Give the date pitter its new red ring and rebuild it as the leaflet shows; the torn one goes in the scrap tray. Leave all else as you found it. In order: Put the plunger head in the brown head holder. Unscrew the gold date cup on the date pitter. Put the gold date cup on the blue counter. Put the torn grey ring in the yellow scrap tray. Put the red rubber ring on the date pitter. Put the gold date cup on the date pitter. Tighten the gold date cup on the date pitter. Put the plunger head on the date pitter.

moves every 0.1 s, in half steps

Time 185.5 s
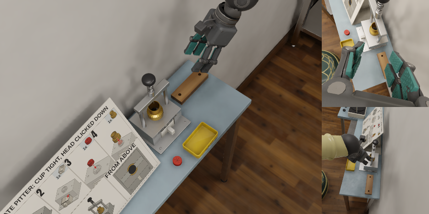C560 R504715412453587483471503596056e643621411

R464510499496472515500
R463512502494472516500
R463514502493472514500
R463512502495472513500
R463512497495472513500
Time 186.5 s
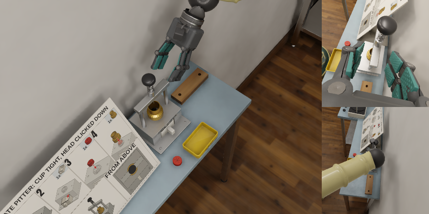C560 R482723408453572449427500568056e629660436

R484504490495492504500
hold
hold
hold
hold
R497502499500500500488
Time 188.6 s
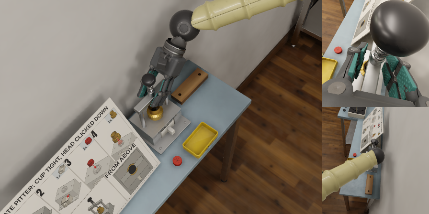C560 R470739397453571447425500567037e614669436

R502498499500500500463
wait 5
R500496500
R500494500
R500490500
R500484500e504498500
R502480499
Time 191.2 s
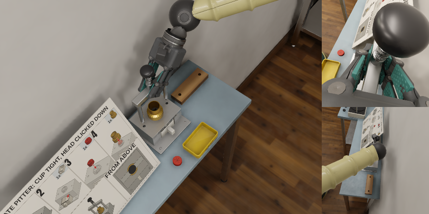C560 R470729398453571447425500567023e615664434

hold
hold
R503486501
R506472504
R509454511
R513446518
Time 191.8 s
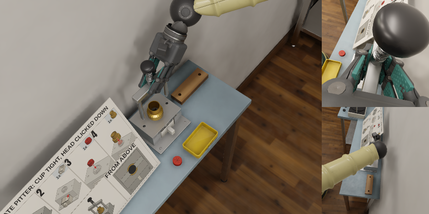C560 R471724399453571447426500567023e617662434

R522452529
R535466539
R541482547e544510519
R541496550
R537504551
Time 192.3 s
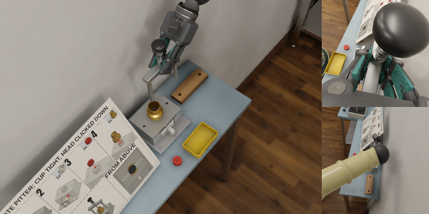C560 R480716410453571448426500567023e627661436

R537510551
R538516549
R538524549
R535526548
R534526546
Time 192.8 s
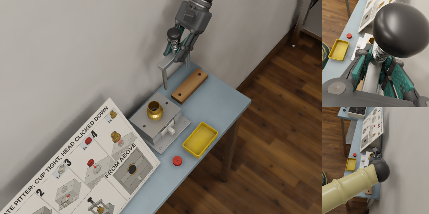C560 R490722423453571447425500567023e636666441

R531536539
R529548535
R525554530
R523554527
R516556517
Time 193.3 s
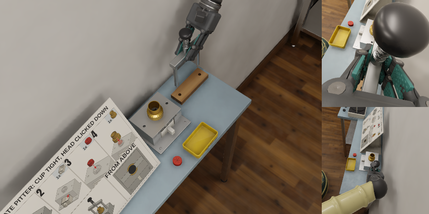C560 R498735433453571447425500567023e642673444

R510554508
R504544500e502528508
R502528499
R500512500
hold
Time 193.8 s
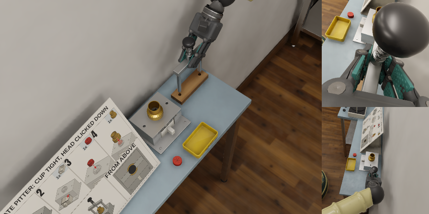C560 R499745434453571447425500567023e643679446

hold
hold
hold
R499500498
R501502497
R501504497
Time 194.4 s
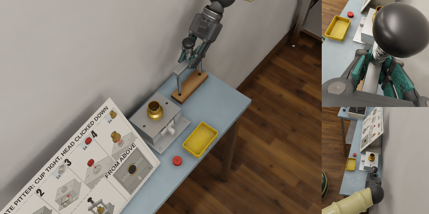C560 R499746434453571447425500567023e643679446

R502504499
R502506499
R499506498
R499506498
R502506499
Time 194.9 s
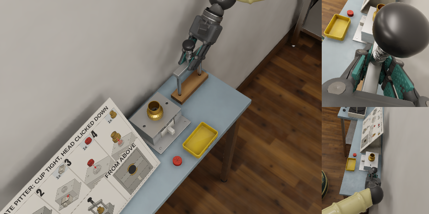C560 R499748433453571447425500567023e642680446

R502504499
R499504498
R499506498
R502506499
R502506499
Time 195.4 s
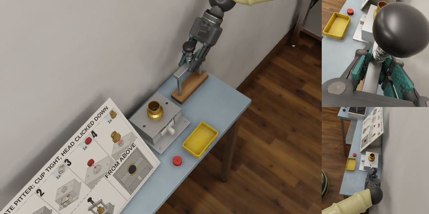C560 R500750433453571447425500567023e642681446

R502506499
R500508500
R500506500
R499504498
hold
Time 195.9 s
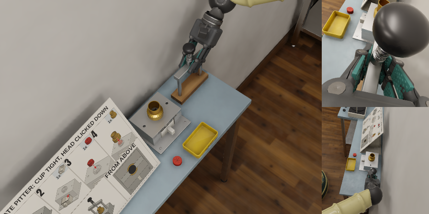C560 R499751433453571448425500567023e642681447

hold
R499502498498500501538
hold
R499500498
R500496500
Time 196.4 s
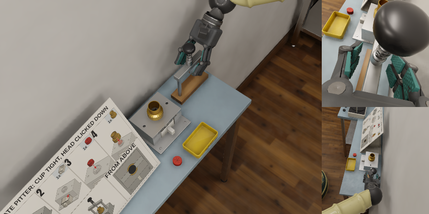C560 R499751433453571447425500567062e642682447

R503492503
R506488508
R513478514
R519468522
R527458529
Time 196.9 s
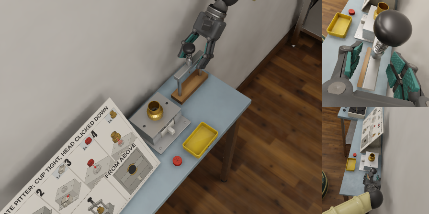C560 R503746437453570447426500567062e645680447

R529458530
R526464528
R519474522
R509484511
hold
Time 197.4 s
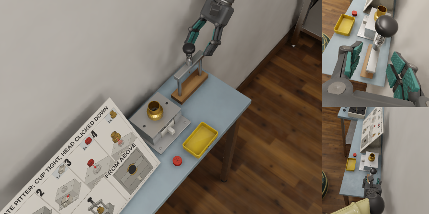C560 R508738443453570447425500567062e651677446

hold
hold
R513492499502504499508
R527480496505510496500
R544466491506518495500
R551460485507522492500
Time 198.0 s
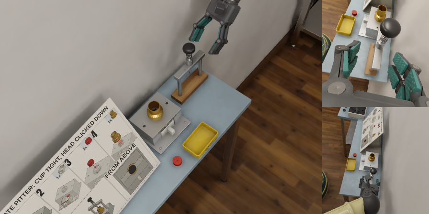C560 R514735442451573453431500572070e658671444

R542468472508524490500e551436472
R525484458508526488500
R516492453507526486500
R514490454507526486500
R516490453507526486500
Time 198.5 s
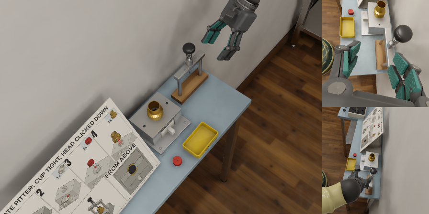C560 R521730432449581470451501587070e666651435

R516492453507526486500
R510494456507526486500
R501496455507526486500
R485500458504526485500
R473502460504526485500
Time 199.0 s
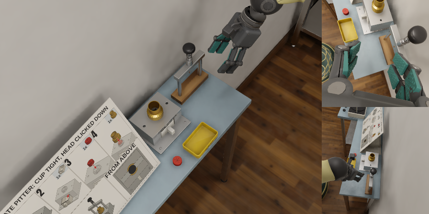C560 R522729420455588487474501597070e657628418

R468504460501526484500
R468504460501526484500
R469504461502526486500
R466502460502526486500e417454426
R465502459502526486500
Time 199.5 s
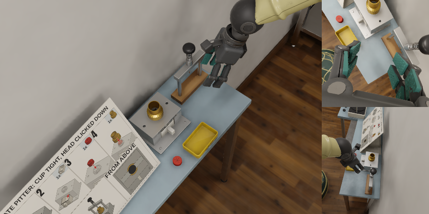C560 R514730409466594498499502600070e635612398

R463506458502528486500
R456508463500526485500
R451512470497526484500
R440516484498526486500
R431520490496526486500e405524471
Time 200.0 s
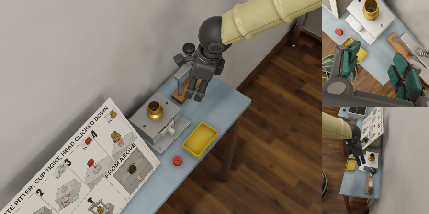C560 R501733401480598504524501597070e611609381

R431520488495526485500
R432522485495526485500
R431520484496524486500
R427522485496524486500
R426528492495522489500
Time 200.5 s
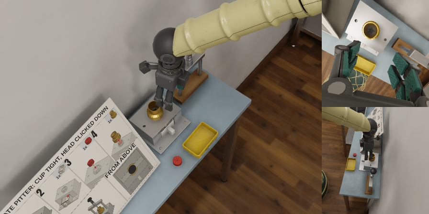C560 R482738397495600503547500588070e586619374

R430536497497516493500e434562515
R450530501497510495500e460556534
R469520503497508497500
R486506502
hold
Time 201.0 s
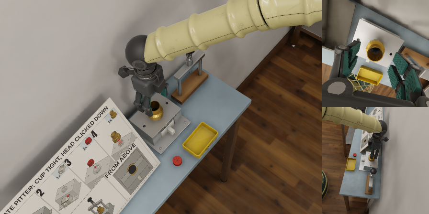C560 R470745397501600499556500583070e574631378

hold
hold
R500508500501500502494
R499518498
R499530498e497518521
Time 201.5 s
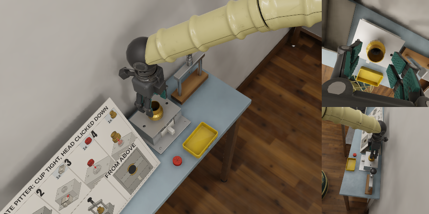C560 R470746397500600500556500583064e574631378

R500538500e499526536
R501542502
R500540500
R499540498
R503536501
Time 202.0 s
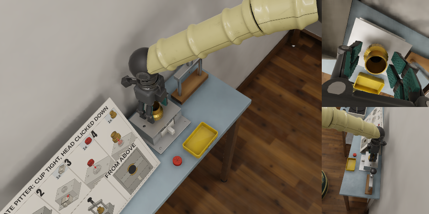C560 R470757397500600500556500583064e572637383

R503528501e495512509
R502518499
hold
hold
hold
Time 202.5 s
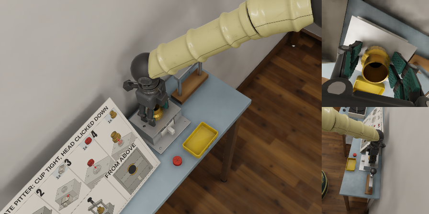C560 R470762397500600500556500583064e571639384

hold
hold
R500500500500500500460
R500500500500500500460
R500500500500500500460
R500500500500500500490
R500500500500500500490
R500500500500500500490
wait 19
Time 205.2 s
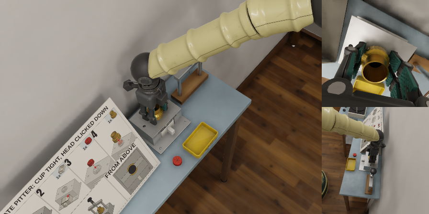C560 R470762397500600500556500583050e571639384

R500500500500500500514
hold
hold
hold
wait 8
Re512512530
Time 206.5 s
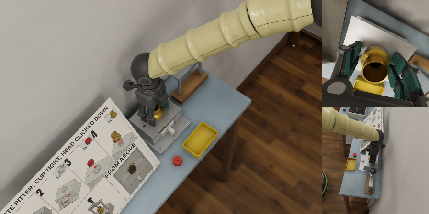C560 R470762397500600500556500583064e571639384

Re522526556
Re523534564
Re522538562
Re522542562
Re521546561
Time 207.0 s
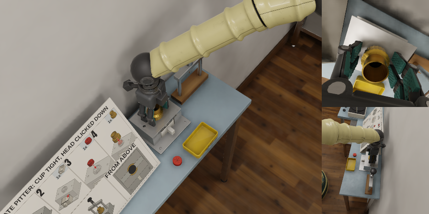C560 R470762397500600500556500583064e577648400

Re521550561
Re521556559
Re518560553
Re517564552
Re516566550
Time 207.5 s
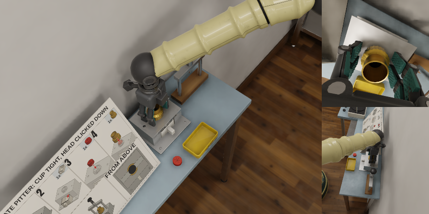C560 R470762397500600500556500583064e582663415

Re512570545
Re510574541
Re510576537
Re508578532
Re505572524
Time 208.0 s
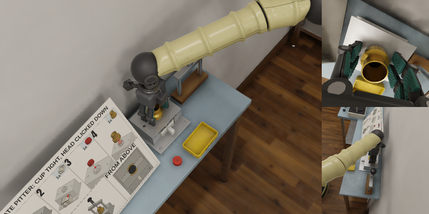C560 R470762397500600500556500583064e585683426

hold
hold
hold
hold
hold
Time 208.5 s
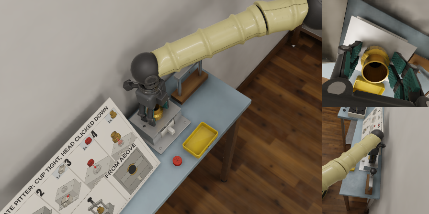C560 R470762397500600500556500583064e586688428

hold
R499500498500502500500
hold
R500500500500502500500
hold
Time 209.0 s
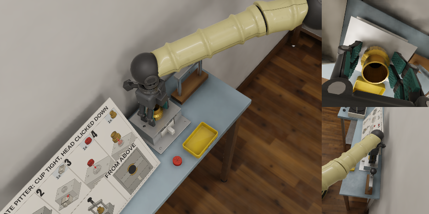C560 R470762397500600500557500582064e586688427

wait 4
R502498499
hold
hold
hold
R499500498500500500460
R499500498500500500460
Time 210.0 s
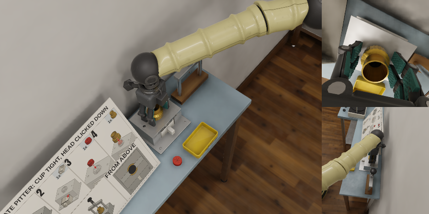C560 R470762397500600500557500582058e586688428

R500500500500500500460
R500500500500500500490
R500500500500500500490
R500500500500500500490
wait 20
R500500500500492500500
R500500500500466500500
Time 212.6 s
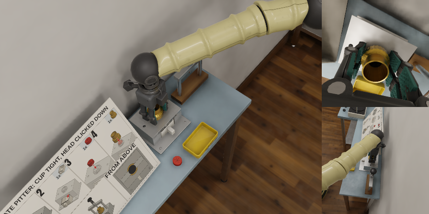C560 R470762397500600500556500583050e586688427

R500500500500440500500
R500500500500430500500
R500500500500428500500
R500500500500430500500
R500500500500430500500
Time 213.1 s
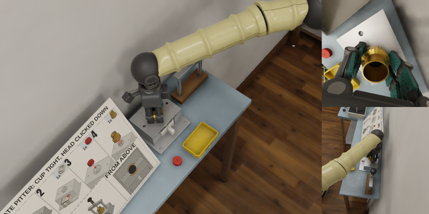C560 R470762397500600500491500600050e586688428

R501500502500432500500
R501500502500430500500
R500500500500430500500
R500500500502432499500
R500500500502432499500
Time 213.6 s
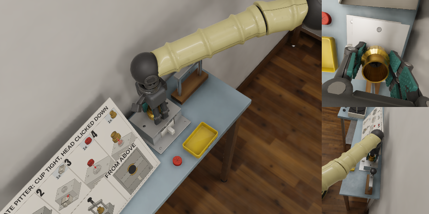C560 R470761397500600500437500578050e586688428

R500500500500440500500
R500500500500464500500
hold
hold
R500500500500500500515e499462487
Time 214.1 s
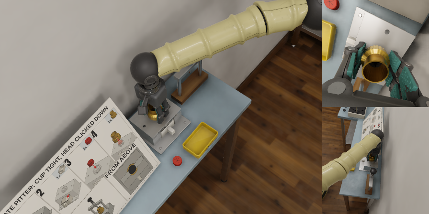C560 R470761397500600500418500557050e586689428

R500500500500500500514e495424474
Re490410465
hold
hold
hold
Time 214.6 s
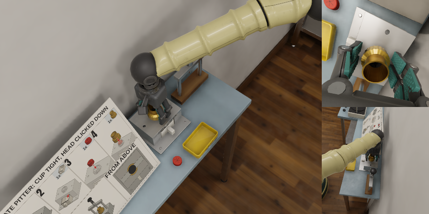C560 R470762397500600500418500557064e584674422

hold
hold
hold
hold
hold
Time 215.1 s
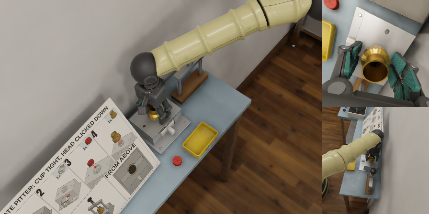C560 R470762397500600500418500557064e584674422

R500500500500526500500
R500500500500552500500
R500500500500572500500e497478488
R500498500500588500500e496478486
R500498500500596500500
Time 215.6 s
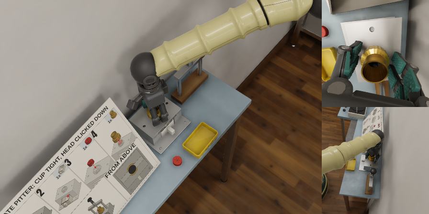C560 R470762397500600500466500594064e583670420

R499498498500596500500e494468477
R499498498502594499500e493470479
R502502499500596500500
R501500502500596500500e493464475
R502500499500596500500
